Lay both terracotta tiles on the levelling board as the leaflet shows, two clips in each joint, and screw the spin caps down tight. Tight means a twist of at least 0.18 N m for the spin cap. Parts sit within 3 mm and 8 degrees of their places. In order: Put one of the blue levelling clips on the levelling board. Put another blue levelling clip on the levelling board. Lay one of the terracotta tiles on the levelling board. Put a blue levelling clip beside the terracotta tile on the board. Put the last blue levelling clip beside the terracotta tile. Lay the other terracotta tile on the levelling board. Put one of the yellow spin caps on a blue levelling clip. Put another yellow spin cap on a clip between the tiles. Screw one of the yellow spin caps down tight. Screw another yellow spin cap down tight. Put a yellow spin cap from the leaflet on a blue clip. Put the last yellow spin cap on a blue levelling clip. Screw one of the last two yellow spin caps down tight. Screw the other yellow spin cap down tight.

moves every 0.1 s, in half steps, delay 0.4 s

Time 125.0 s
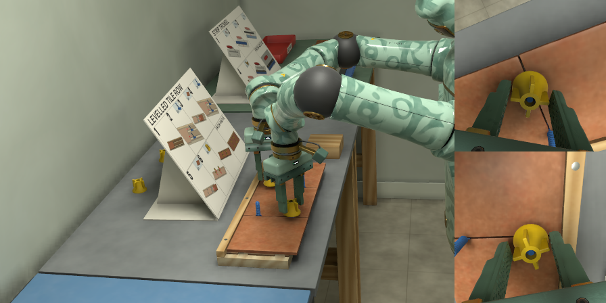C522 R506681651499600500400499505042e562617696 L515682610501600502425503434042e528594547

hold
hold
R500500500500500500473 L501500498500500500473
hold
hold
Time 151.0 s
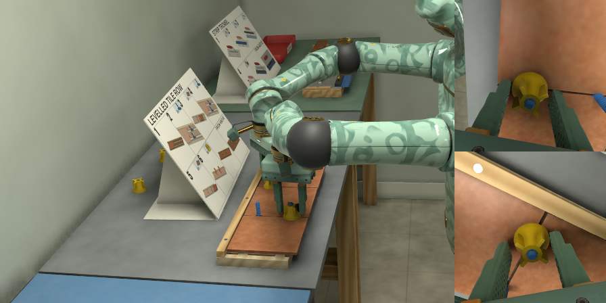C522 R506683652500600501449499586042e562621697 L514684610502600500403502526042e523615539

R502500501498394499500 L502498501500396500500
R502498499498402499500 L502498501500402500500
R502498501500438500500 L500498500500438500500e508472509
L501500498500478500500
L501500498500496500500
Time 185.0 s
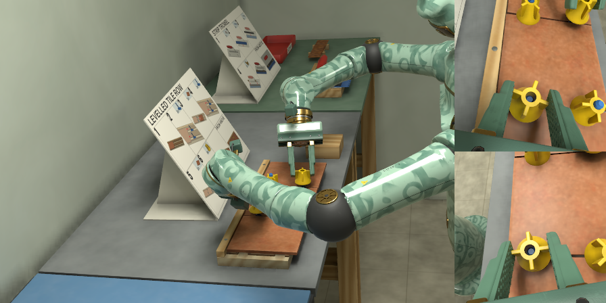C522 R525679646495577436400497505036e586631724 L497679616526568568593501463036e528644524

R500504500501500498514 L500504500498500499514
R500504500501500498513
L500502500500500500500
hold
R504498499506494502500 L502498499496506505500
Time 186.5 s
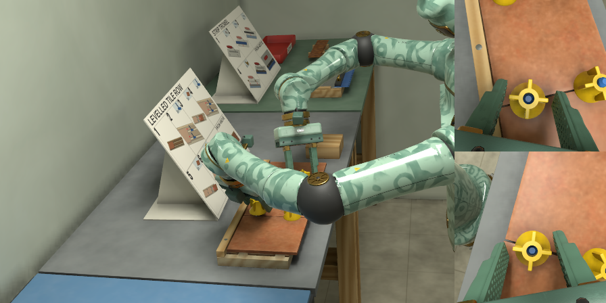C522 R526681646503591459403492475049e578623717 L497681615527583548577511438050e525639532

R499498502527472508500 L499498498483526520500
R499498502527474508500e480460463 L499498498483526520500
R499496502525476508500 L501498498483528520500
R501496502519482506500 L501498498483528522500
L499498498483528522500
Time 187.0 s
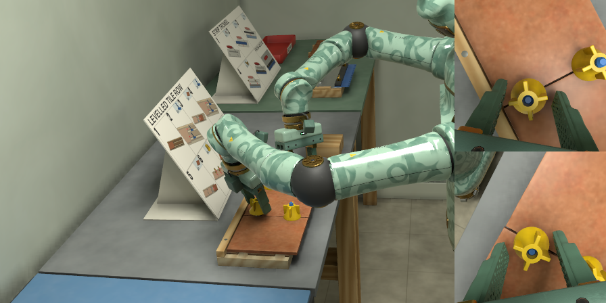C522 R526681647503599483414494450049e572615709 L497682615520594528557512419050e524634539

L498498499483526520500
R500498500500500500500 L498496499484524518500
L500496500488518513500
hold
R501500498 L500500500499502502500
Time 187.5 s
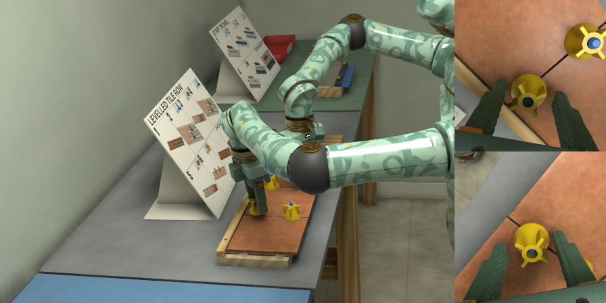C522 R526681647499600499423499437049e568607702 L496682614506599509532507406050e523630545

hold
R502500499500500500466 L501498498500500500465
R502498501
L502498501
hold
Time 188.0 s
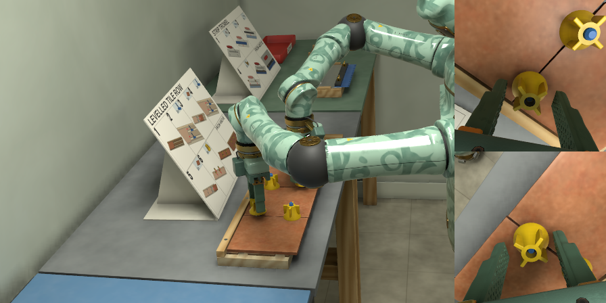C522 R526681647499600499423499437049e568607702 L496681614499600502522502402050e523628548

hold
hold
hold
hold
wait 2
R502498499 L502500499
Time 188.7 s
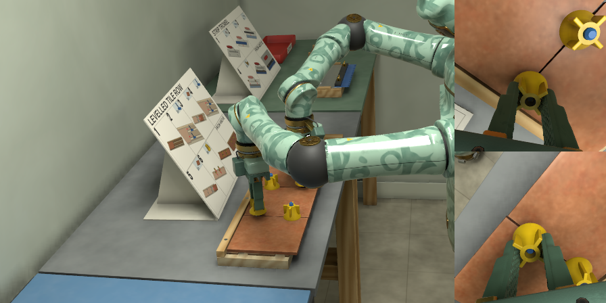C522 R526681647499600499423499437024e568608702 L496681614499600502522502402024e523628548

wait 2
R502498499500546500500 L502500499500546500500
R502498499500592500500 L502500499500592500500
R502498499500610500500 L502500499500610500500
R502498499500610500500 L502500499500610500500
R502498499500610500500 L502500499500610500500
R504498499498612499500 L502500499500612500500
R504498499498612499500 L502500499500612500500
R504498499501610498500 L502500499500610500500e505532510
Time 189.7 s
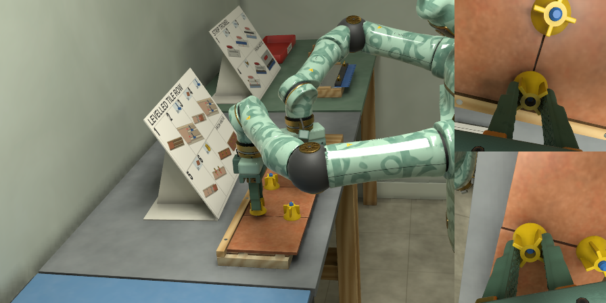C522 R526681647499600500401499485024e568609703 L496681614500600503469502405024e523632548

R502498499501610498500 L502500499498610499500
R502498499500612500500 L502500499498612499500
R504498499500612500500 L502500499500610500500
R504498499501610498500 L502500499500610500500e507530511
R504498499501610498500 L502500499500610500500
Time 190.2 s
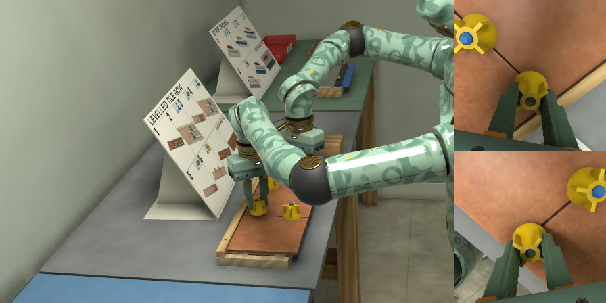C522 R525681647499600500436499576024e568613704 L495681615502600502403503477024e524639549

R504498499500612500500 L502500499500610500500
R504498499498612499500 L502500499500612500500
R502498499499610498500 L502500499500612500500e503504503
R503498497499610498500 L502500499500610500500
R503498497500610500500 L501500496500610500500e501498498
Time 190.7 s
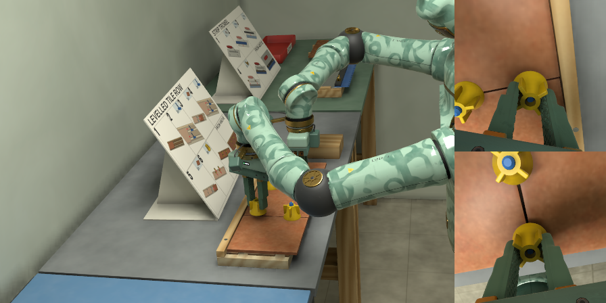C522 R525681647500600501522499597024e568617705 L496681615503600499423503564024e526646552

R502498499500612500500 L503500497500610500500e497494495
R502498499498612499500 L503500497500610500500
R502498499498612499500 L501500498500610500500e500500500
R502498499498604499500 L501500498500604500500
R502498499498564499500 L501500498499566502500
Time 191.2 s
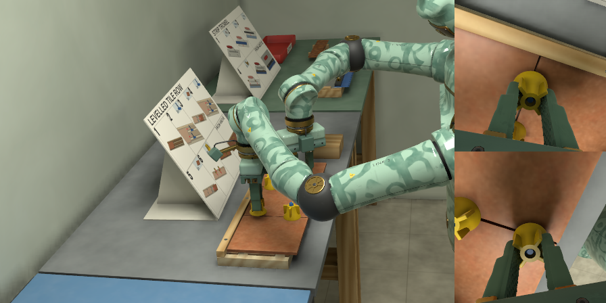C522 R525681647500600501598500521024e568623705 L496682615501600498525502597024e527649553

R502498499498524499500 L501500498499524502500
hold
hold
R502498499501498498518 L501498498498500499518
hold
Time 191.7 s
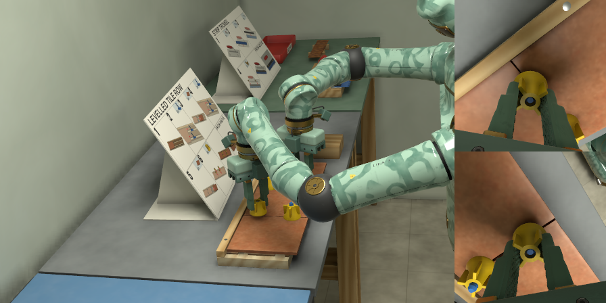C522 R526681647500600500578500437024e568629706 L497682615499600499591502541024e527649553

R502498499500500500500
hold
R500498500500494500500 L502498501500492500500
R501498498500456500500 L502498501500456500500
R502498499500416500500 L502498501500418500500
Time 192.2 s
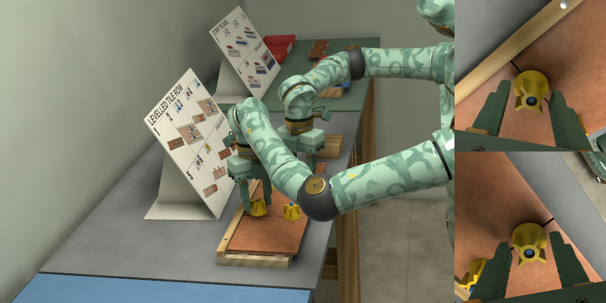C522 R526681647501600500577499436042e568629705 L496682615499600498592502539042e527649553

R502500501500398500500 L500498500499398502500
R502500501500394500500 L501500498499394502500
R500498500500394500500 L502498499500394500500
R501498498500394500500 L502498499500394500500
R500498500500394500500 L502498501500394500500
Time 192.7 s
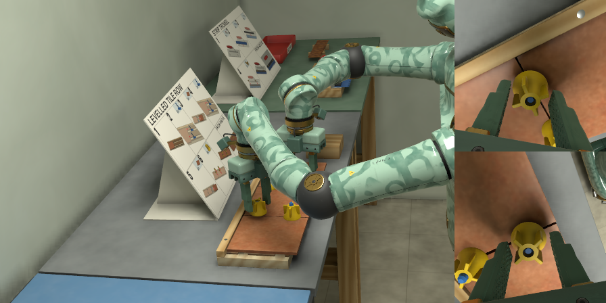C522 R526681647501600500593499463042e568627705 L497682615500600497575502566042e526647552

R502498501500394500500 L502498501500394500500e495482494
R502498501500396500500 L500498500500396500500
R501498498500396500500 L501498498500396500500
R501498498500394500500 L501498498500394500500
R502498501500394500500 L502498499500394500500
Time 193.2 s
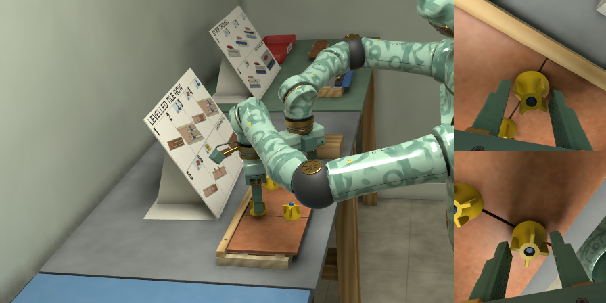C522 R525681647501600501583499556042e568621705 L496682615502600497487503599042e524639549

R502498501500394500500 L502498501500394500500
R501498498498394499500 L500498500500394500500
R502500499498394499500 L500498500500396500500
R500498500500394500500 L502498501500394500500
R502498501500396500500 L502498501500394500500
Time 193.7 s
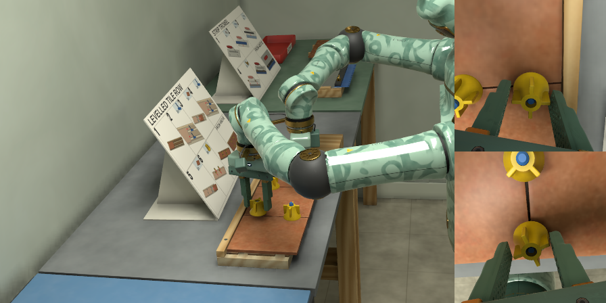C522 R525681647500600501500499600042e568616704 L496682615503600500410503544042e523633548

R500498500500394500500 L500498500500396500500
R502500501500394500500 L500498500500396500500
R500498500500394500500 L502498499500394500500
R502498501500394500500 L502498499500394500500
R500498500500394500500 L502498501500394500500
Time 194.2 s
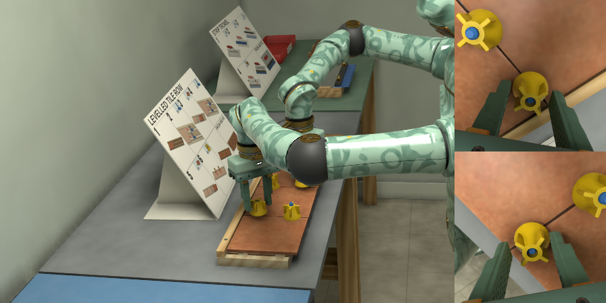C522 R526681646499600500417499555042e568612703 L496682615502600502413502450042e523626548

R502500501500396500500 L502498501500394500500
R502500501500402500500 L502498501500402500500
R501498498500438500500 L501498498500438500500
R501498498500476500500
hold
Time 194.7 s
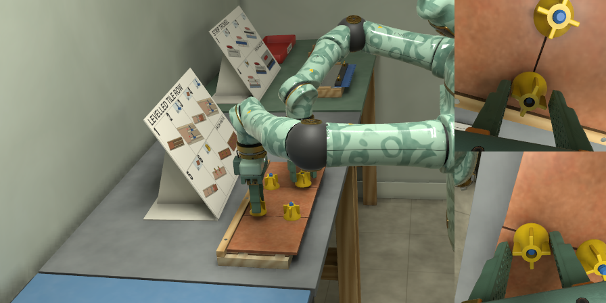C522 R526681647499600500408499461042e568608702 L496682614499600502493502400042e523619548

R502500501500500500473 L502498501502500501473
hold
hold
hold
R502498501500508500500 L501500498500508500500
